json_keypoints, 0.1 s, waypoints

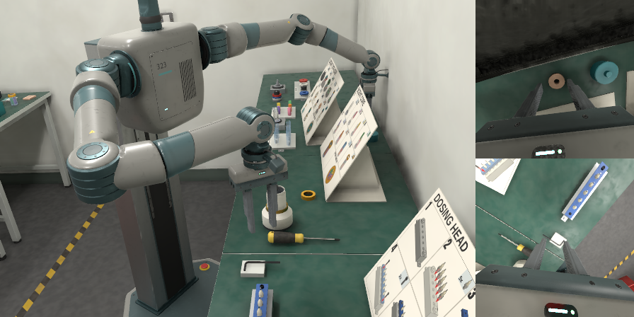R 562 -204 169, 0 0 -100, -55 -84 0, 44. L 408 852 46, 0 0 -100, 41 -91 0, 64. Base. Camera 1086 -921 780, -57 70 -44, 80 60 -9
{"right": {"points": [561.3, -204.6, 288.5, 579.3, -177.5, 168.6, 543.9, -231.3, 168.5]}, "left": {"points": [407.6, 851.9, 166.3, 424.7, 813.1, 46.4, 390.4, 890.0, 46.2]}, "base": [0.0, 0.0, 0.000]}

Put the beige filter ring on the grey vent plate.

{"right": {"points": [561.0, -205.0, 288.5, 579.3, -177.7, 168.6, 544.0, -231.6, 168.3]}, "left": {"points": [410.8, 845.4, 137.8, 427.8, 806.6, 17.9, 393.6, 883.6, 17.7]}, "base": [0.1, 0.0, 0.000]}
